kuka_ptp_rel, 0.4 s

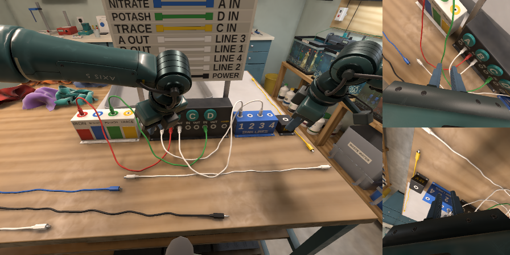R joints 114 68 -107 112 -95 77 -2, 485 -318 1002, 37 -1 -93, -68 68 -27, 22. L joints 113 16 -106 101 -96 91 -61, 485 73 1004, 39 30 -87, 60 -80 0, 22. Torso joints 356. Base. Camera 115 -5 1296, 78 -4 -62, -6 -100 0

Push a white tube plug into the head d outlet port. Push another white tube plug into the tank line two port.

R: PTP_REL {A1 2.29, A2 -2.34, A3 -4.55, A4 -2.94, A5 0.33, A6 8.24, A7 -12.65}
L: PTP_REL {A1 0.09, A2 -0.22, A3 -2.24, A4 -0.21, A5 3.37, A6 3.38, A7 11.47}
